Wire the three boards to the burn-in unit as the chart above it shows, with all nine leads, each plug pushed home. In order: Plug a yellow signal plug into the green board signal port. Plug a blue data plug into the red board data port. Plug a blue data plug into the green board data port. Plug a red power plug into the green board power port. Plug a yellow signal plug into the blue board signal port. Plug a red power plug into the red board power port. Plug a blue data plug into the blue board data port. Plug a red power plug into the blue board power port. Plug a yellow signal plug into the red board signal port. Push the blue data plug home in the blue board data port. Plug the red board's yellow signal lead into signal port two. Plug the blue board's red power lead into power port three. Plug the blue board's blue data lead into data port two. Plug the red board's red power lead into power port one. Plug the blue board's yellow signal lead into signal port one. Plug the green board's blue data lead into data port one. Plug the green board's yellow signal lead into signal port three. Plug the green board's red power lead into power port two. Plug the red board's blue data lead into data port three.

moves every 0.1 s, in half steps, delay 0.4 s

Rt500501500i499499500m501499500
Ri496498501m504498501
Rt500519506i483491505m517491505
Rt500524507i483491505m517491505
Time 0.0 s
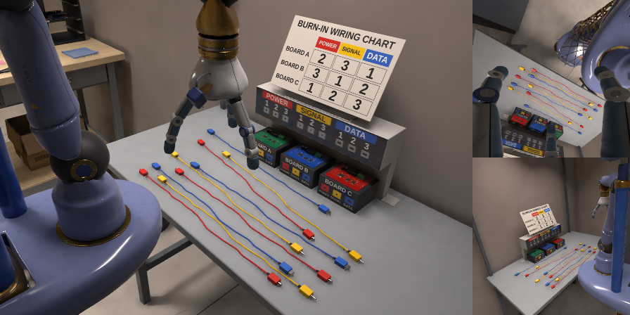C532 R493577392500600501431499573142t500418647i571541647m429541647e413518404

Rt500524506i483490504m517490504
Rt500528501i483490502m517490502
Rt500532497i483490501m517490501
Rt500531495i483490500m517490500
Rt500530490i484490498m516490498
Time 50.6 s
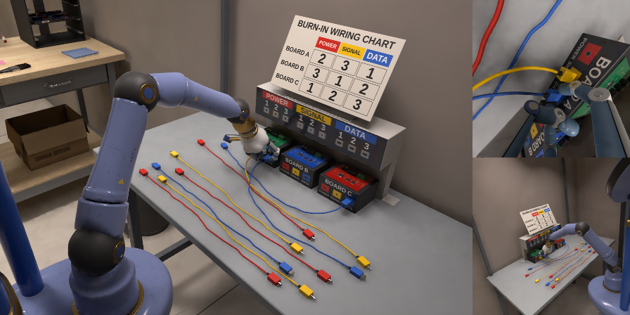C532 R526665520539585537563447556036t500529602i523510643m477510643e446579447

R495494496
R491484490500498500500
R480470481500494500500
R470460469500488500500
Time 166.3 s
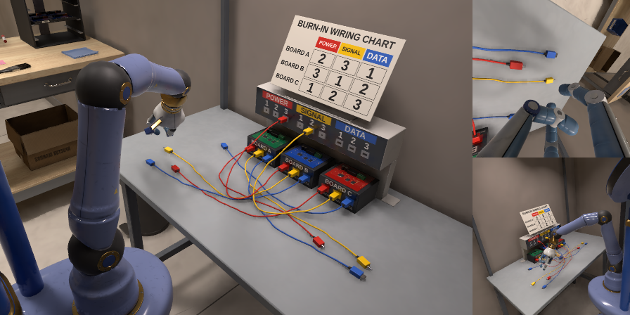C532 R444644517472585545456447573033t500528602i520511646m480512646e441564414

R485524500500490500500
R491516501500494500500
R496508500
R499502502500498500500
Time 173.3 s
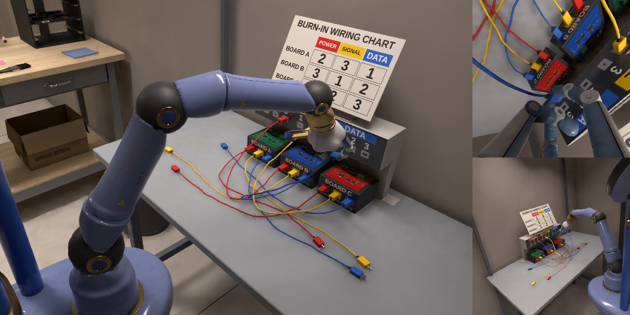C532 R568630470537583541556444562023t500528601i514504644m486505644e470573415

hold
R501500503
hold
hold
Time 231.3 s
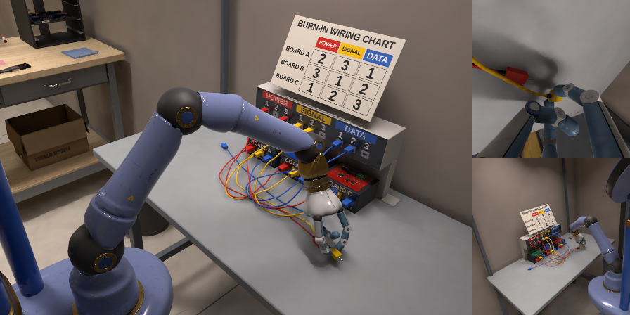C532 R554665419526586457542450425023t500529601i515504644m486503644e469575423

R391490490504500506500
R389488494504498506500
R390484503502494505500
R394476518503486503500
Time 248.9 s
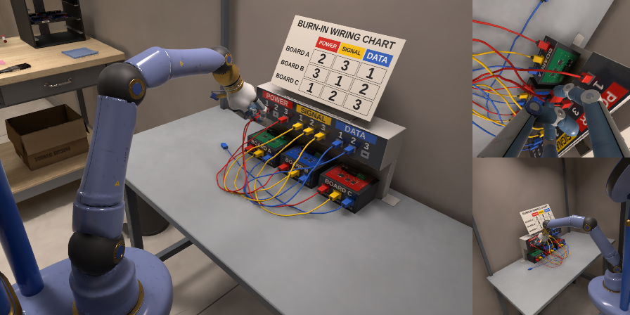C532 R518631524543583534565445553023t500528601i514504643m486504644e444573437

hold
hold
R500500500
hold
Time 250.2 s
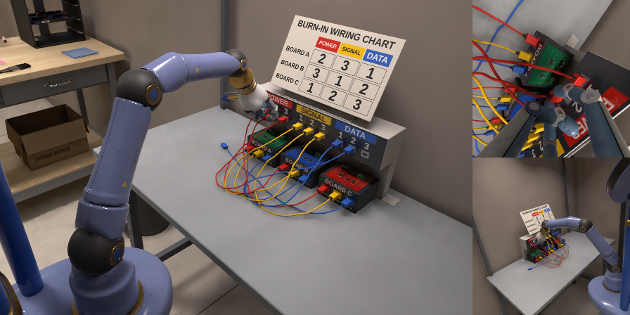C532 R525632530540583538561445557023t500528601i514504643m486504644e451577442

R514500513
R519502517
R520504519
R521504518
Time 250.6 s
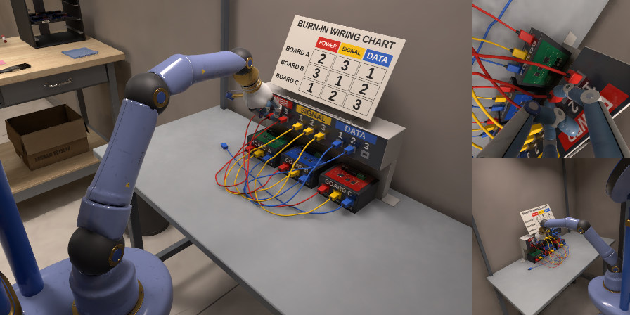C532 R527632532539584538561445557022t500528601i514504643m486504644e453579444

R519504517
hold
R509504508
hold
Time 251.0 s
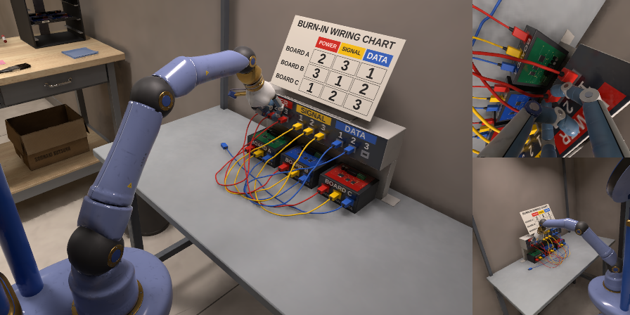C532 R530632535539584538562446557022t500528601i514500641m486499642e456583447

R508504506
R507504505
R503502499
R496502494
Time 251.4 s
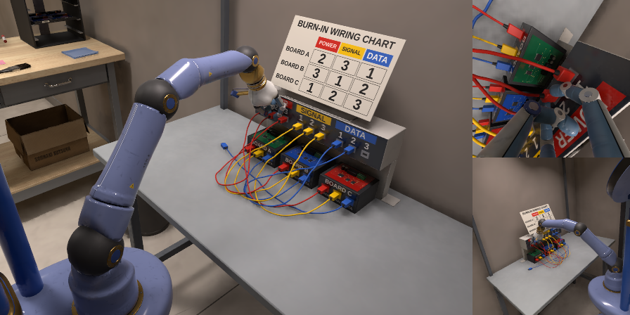C532 R531632536539584538561445557022t500528601i514498640m486496641e457584448

R492502492
R492500492
hold
R497500497
hold
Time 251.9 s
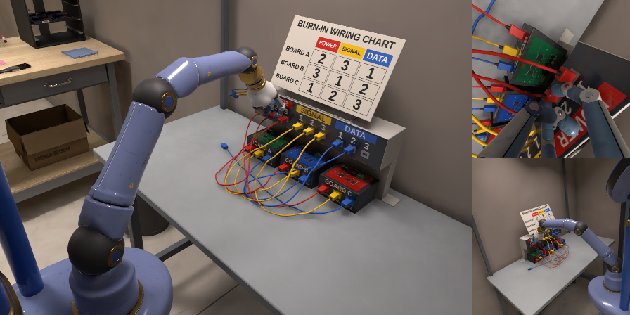C532 R530632535539584538561445557022t500528601i514501642m486500642e456583447

hold
Rt500500501i503503499m497503499
Ri507504499m493504499
hold
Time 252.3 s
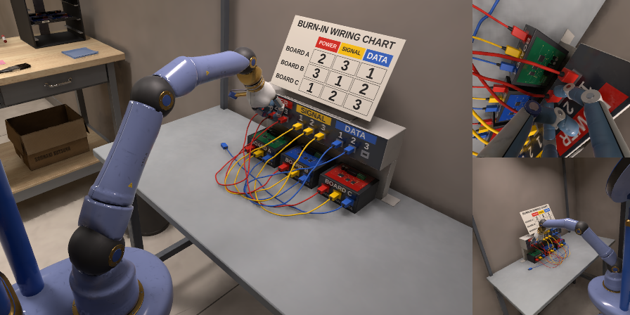C532 R530632534539584538561445557023t500528601i515505643m486503643e455581446

Rt500500498i507503498m493503498
Ri503503502m495504502
Ri499502503m499504503
Ri496501502m505502502
Ri498500502m509501501
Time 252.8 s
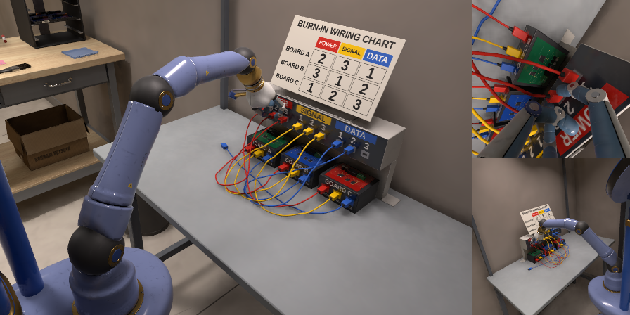C532 R529632534539584538561445557030t500528602i519508642m481506642e455581446

Rt500500501i499500502m503501503
Rm499501502
Rt500500502m497500501
hold
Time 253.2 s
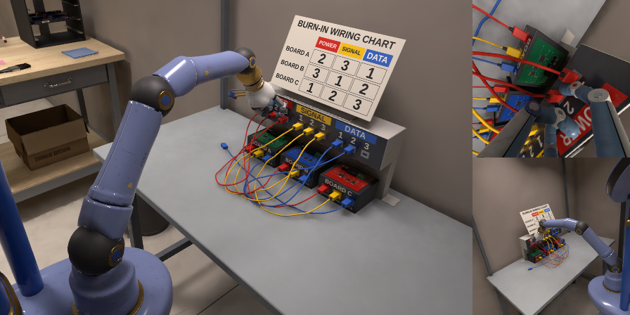C532 R529632534539584538561445557034t500528600i521511644m479511644e455581446

R500498500
R497492497
R491484492
R478470480500496500500i500501500
R470460469500490500500
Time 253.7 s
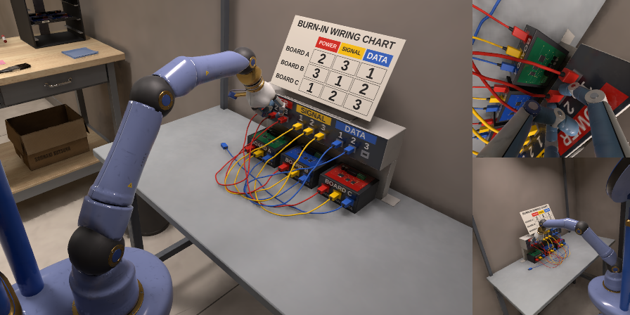C532 R529632534539584538561445557033t500528602i520511646m481511646e455581446

R463458460498478499500
R460464457498470499500
R455474463497464501500
R455488474497464501500
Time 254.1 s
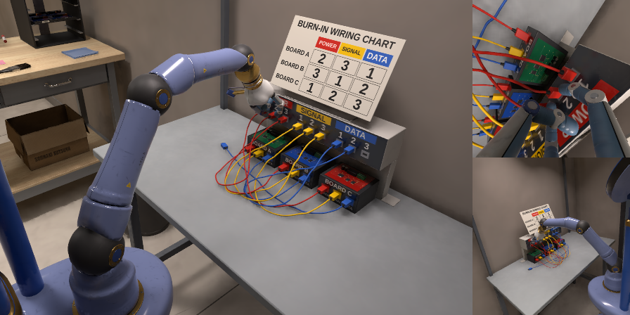C532 R526628531539583539560445558033t500528602i520511646m481511646e452577441

R454508491499464502500
R453524504499464502500
R449534513497462501500
R450540520497462501500
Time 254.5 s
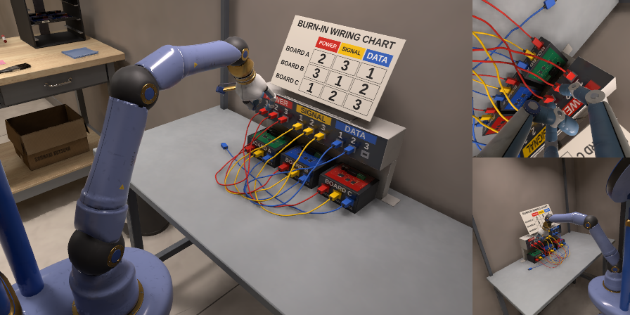C532 R517621523530584546545445570033t500528602i520512646m481511646e449570429

R456544522499464502500
R460546526500464500500
R468550530500464500500
R475550533499464502500
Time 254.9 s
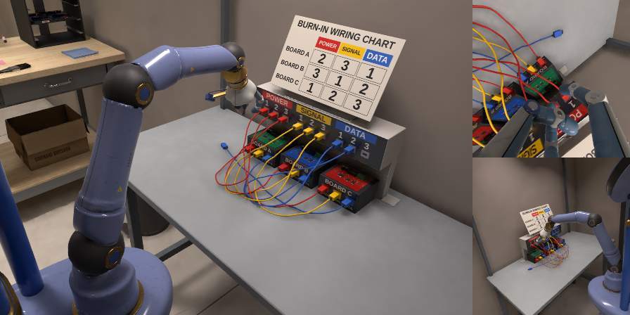C532 R506626525516584552524446580033t500528602i520512646m481511646e449569426

R484554537499464502500
R489558541500464500500
R494558543500464500500
R494556543500464500500
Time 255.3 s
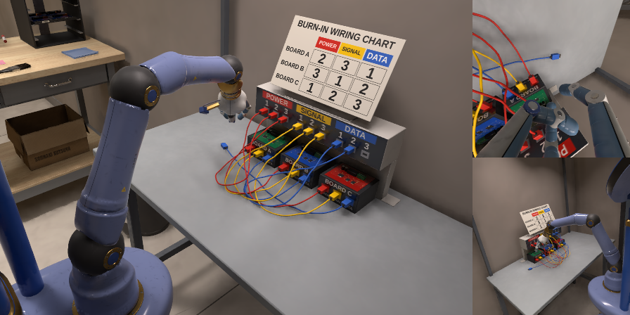C532 R498635530504584554505446584033t500528602i520512646m481511646e452570429

R496552540500468500500
R496546535500472500500
R495536526500478500500
R496526520500484500500
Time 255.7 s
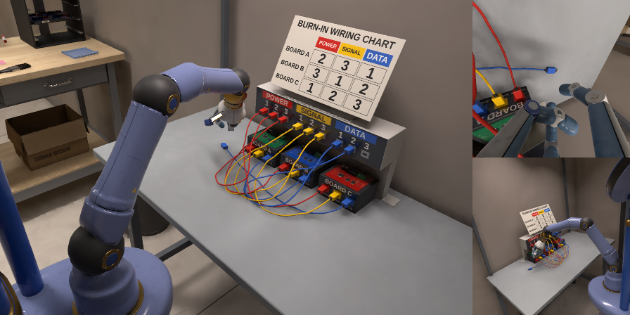C532 R495649539487585552480447582033t500528602i520512646m481511646e463581440

R497516512503490499500
R499510508502494501500
R500504504500496500500
hold
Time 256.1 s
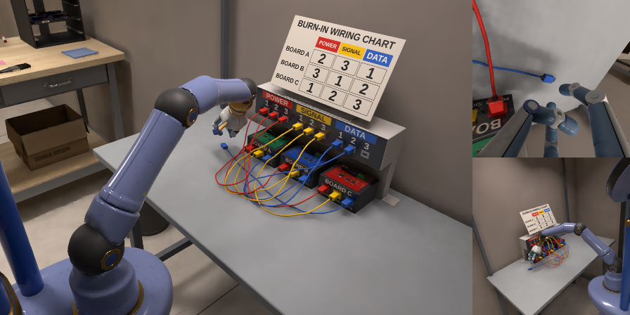C532 R494658546478585548464447577033t500528602i520512646m481511646e469590447

hold
hold
hold
hold
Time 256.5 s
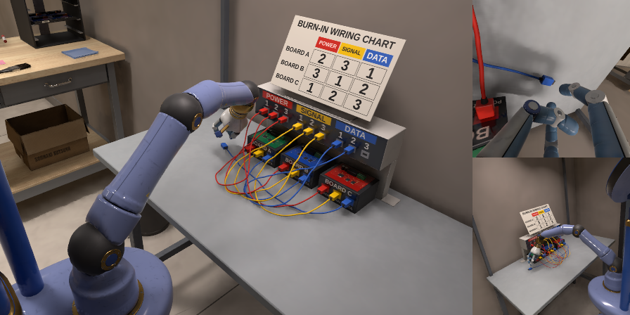C532 R493660548475585547460447575033t500528602i520512646m481511646e470592449

R498514499500504500500
R498532499500508500500
R498542499500508500500e494500504
R498544499500508500500
R498536499
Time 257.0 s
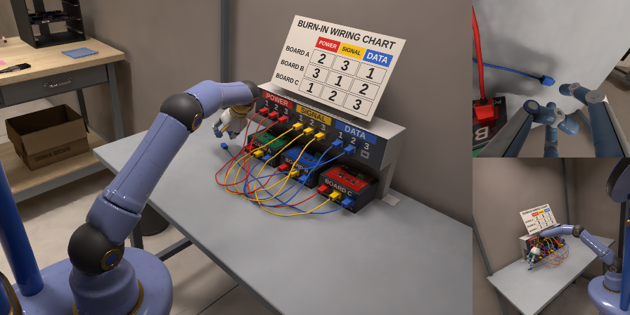C532 R494660548476585547461447575033t500528602i520512646m481511646e470592448

R501522498
R501510498
hold
hold
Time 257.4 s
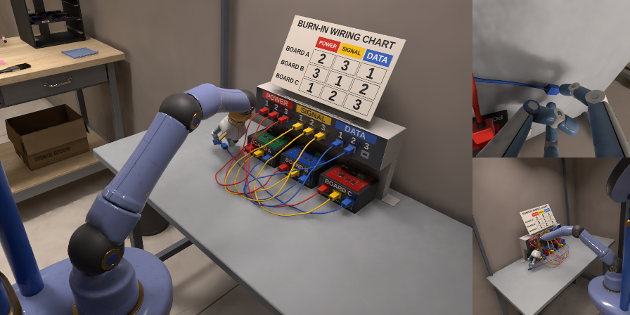C532 R493669548478585548465447577033t500528602i520512646m481511646e469592449

hold
Ri492495500m509495499
Ri486492493m514492493
Ri486492492m514492492
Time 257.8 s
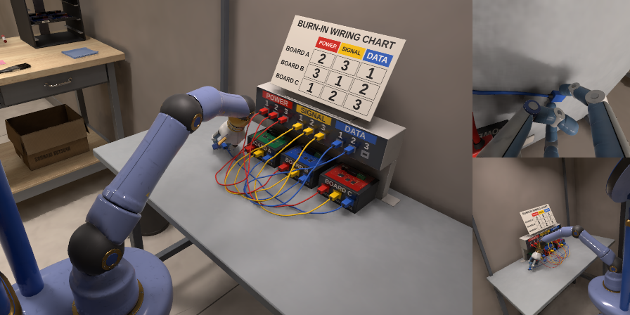C532 R493671548478585548465447577033t500528602i520512646m481511646e470593449

Ri486493492m514493492
Ri484496491m516496491
Ri483499491m517499491
hold
Rm517500492
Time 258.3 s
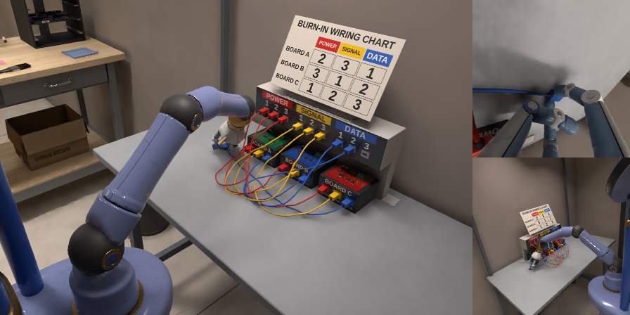C532 R493671548479585548465447577023t500528602i515505644m486504643e470593449

Rt500500498
hold
hold
hold
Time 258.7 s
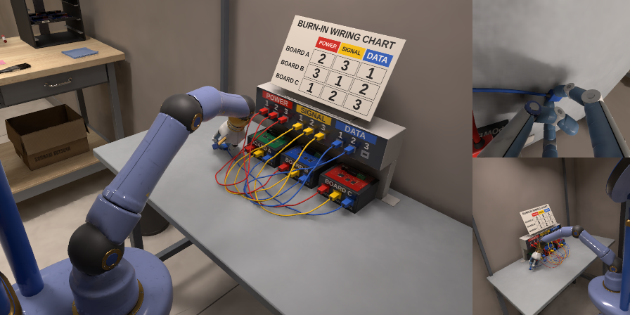C532 R493671548479585548465447577023t500528602i515505643m487504643e470593449

R501490498
R501482492
R495474467
R487472440498498499500
R477478416496494498500
R473488401496494498500
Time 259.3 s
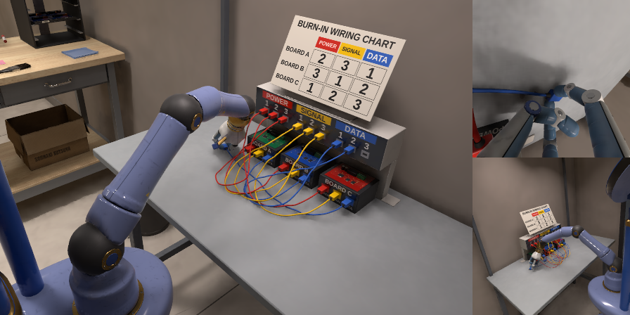C532 R493670547479585548465447577023t500528600i515505643m487504643e469592449

R472492394496494498500
R469492391494492499500
R470492392494492499500
R470492392494494499500
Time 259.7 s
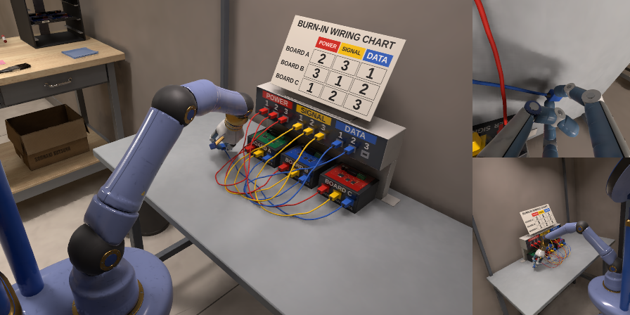C532 R490665533479586547463448577023t500528600i515505643m487504643e465580436

R470492392494494499500
R470494393494492499500
R470494393494492499500
R470492393494494499500
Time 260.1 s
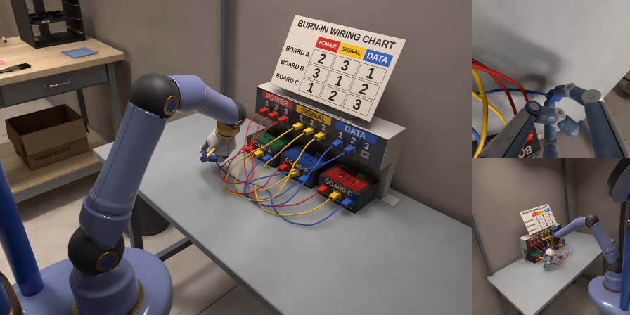C532 R484664511478587545459450577023t500528600i515505643m487504643e457569421

R472490392494496499500
R479490393
R490484391495502502500
R504478390495508502500
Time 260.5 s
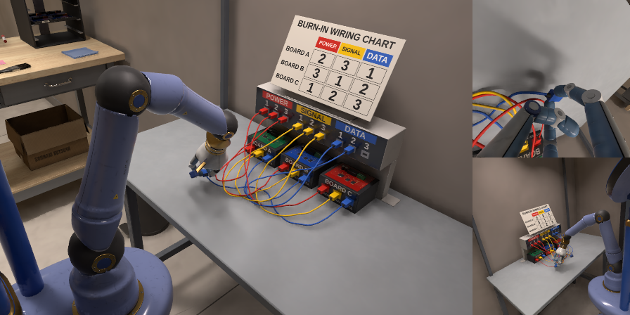C532 R478663490478588542456453576023t500528600i515505643m487504643e448564411

R521472396496514500500
R534466401496520500500
R546462409496526500500
R558458416497532501500
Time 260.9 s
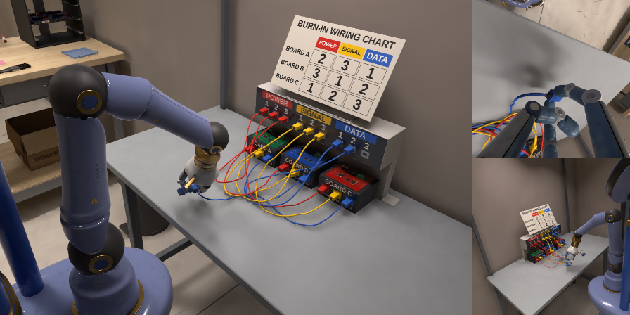C532 R474659465478589540456455577023t500528600i515505643m487504643e429561399

R573456431499534502500
R586456446500536500500
R594458469501536498500
R599460488503534499500
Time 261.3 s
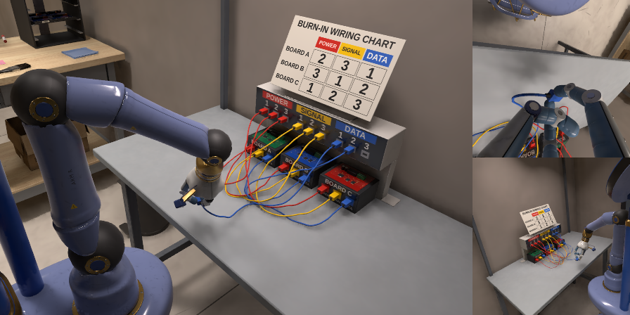C532 R482652444486590542469456584023t500528600i515505643m487504643e421561395

R604464506503532497500
R605466519503532497500
R603466525504532495500
R604468527506530496500
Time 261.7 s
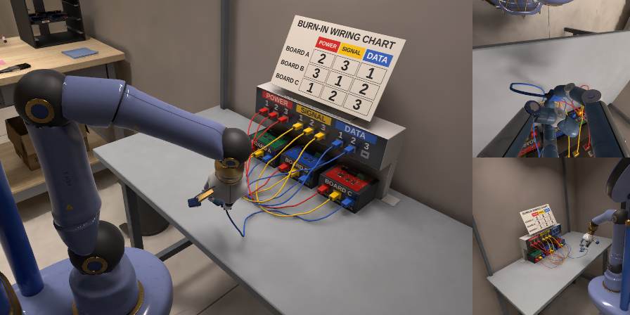C532 R498644435495589545489455589023t500528600i515505643m487504643e425561395

R602468526506530496500
R602470526506532496500
R601468528506532496500
R601470528504530495500
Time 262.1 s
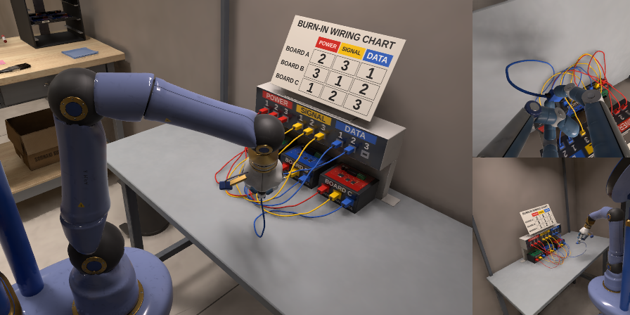C532 R523636439508588547511453587023t500528600i515505643m487504643e441562399

R597478533504530495500
R590486539506528496500
R581496546506528496500
R573504549504526495500
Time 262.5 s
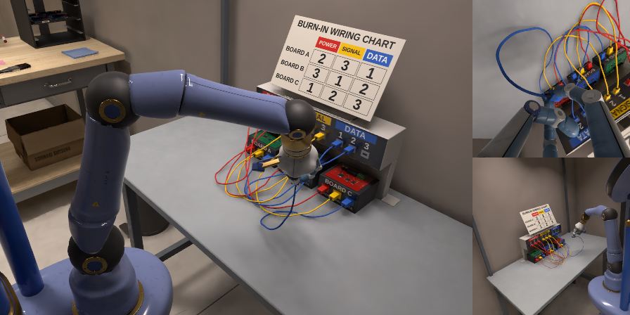C532 R542630444518587547527450582023t500528600i515505643m487504643e451564402

R563510551504522495500
R557514550504522495500
R549516549504520495500
R543514547503516497500
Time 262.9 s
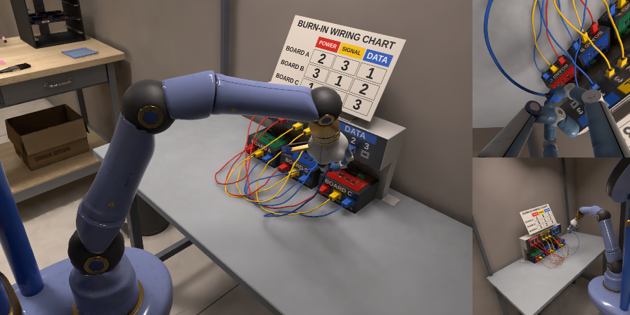C532 R561627451528585544543448574023t500528600i515505643m487504643e464569407

R534512537503514497500
R526510526502510496500
R515506515501506498500
R510504511501504498500
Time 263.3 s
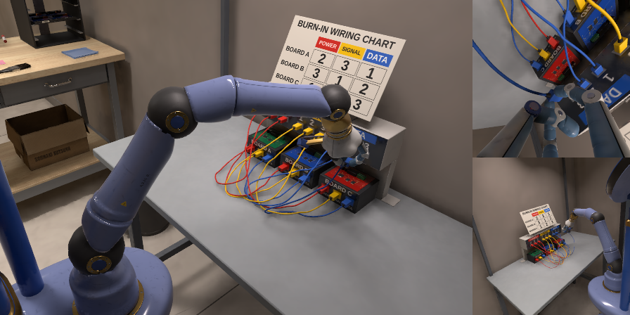C532 R574629462537584541553445565023t500528600i515505643m487504643e473575414

R506502507
R501500503501502498500
hold
hold
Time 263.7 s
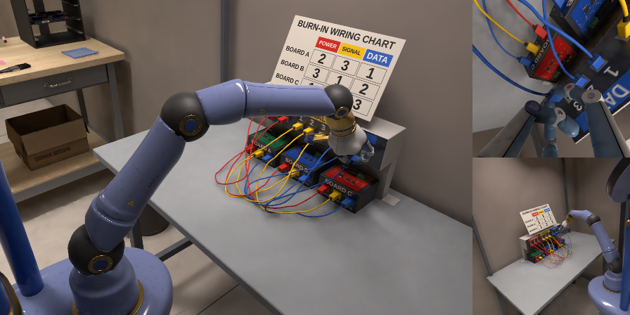C532 R580632467540583539557444560023t500528600i515505643m487504643e477579418

hold
hold
hold
R507498505498500504500
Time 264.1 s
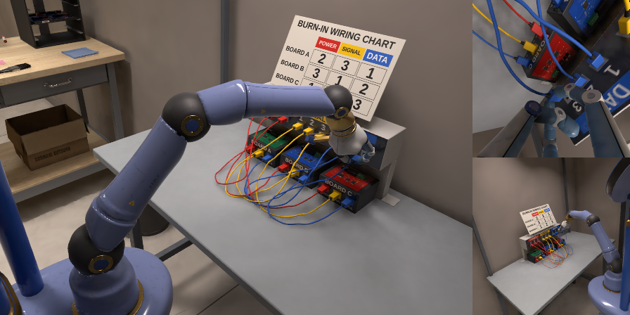C532 R580632468542582539558443559023t500528600i515505643m487504643e477579419

R511496509498500506500
R514498513496500505500
R512498512
R512500512
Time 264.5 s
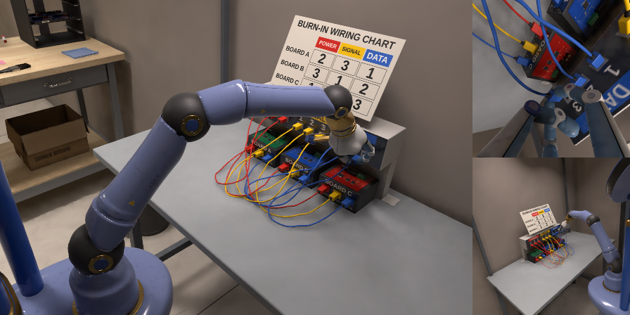C532 R580632468542582539557443559023t500528600i515505643m487504643e477579419

R511500509500500500500
R511500509
R509500508
R509500508
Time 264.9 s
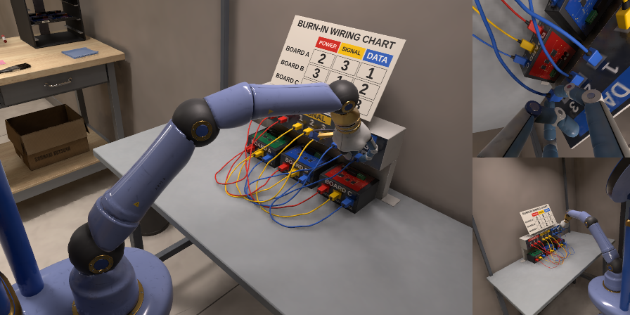C532 R583632471539585537559447560023t500528600i515505643m487504643e482584421

R509500508
hold
hold
hold
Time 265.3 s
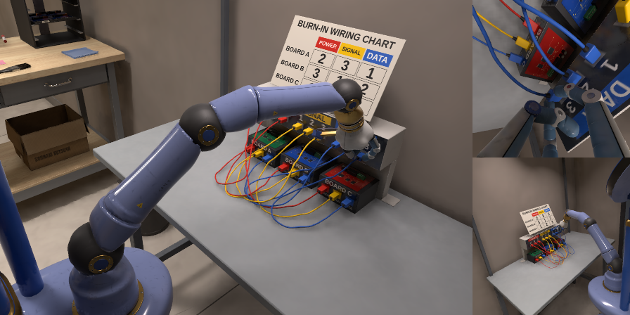C532 R585632472539585536560447560022t500528600i515504643m487503643e485587423

hold
R506504507
R509504510
R513504514
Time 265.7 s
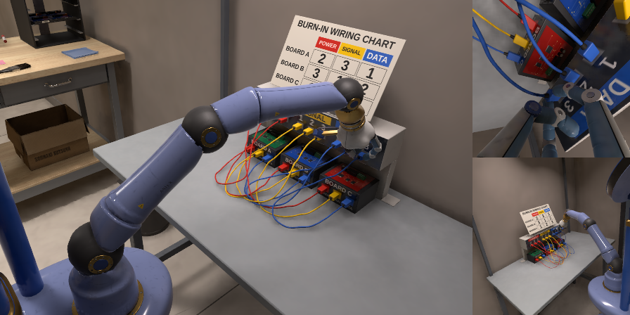C532 R586631473539585536559447560022t500528600i515503642m487502642e486588423

R516504518
R516506518
R513506514
hold
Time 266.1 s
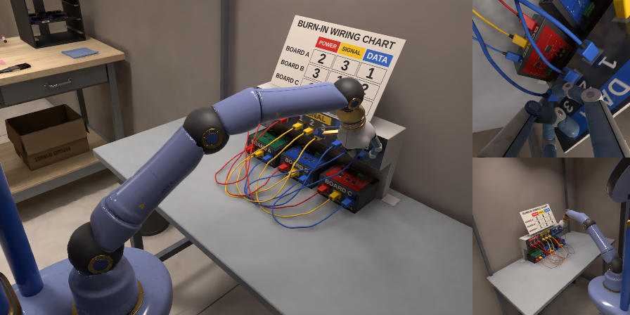C532 R586631473539585536559447560022t500528600i515501641m487500641e486589423

hold
hold
R500502500t500500499
R495502496
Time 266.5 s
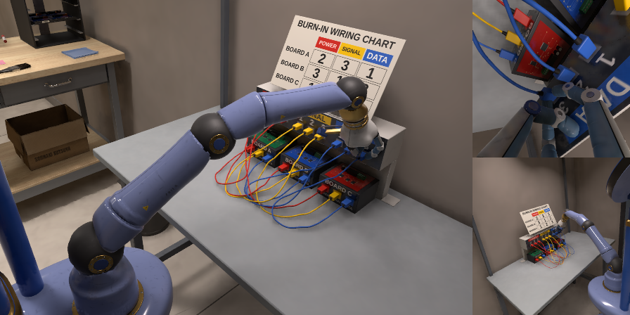C532 R588632475539585536560447560021t500528600i515502641m487499641e489593425

R493500495
R493500495i483499492m517501492
Rm517499492
Rt500500501i483496491m517498491
hold
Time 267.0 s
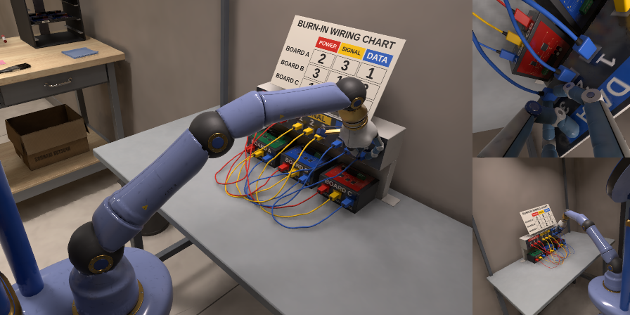C532 R588632475539584537559446560022t500528599i515504642m487502642e488591424

hold
Rt500500503i506504499m494504499
Rt500500502
Rt500500499i507504499m493504499
Rt500500497i508505500m492505500
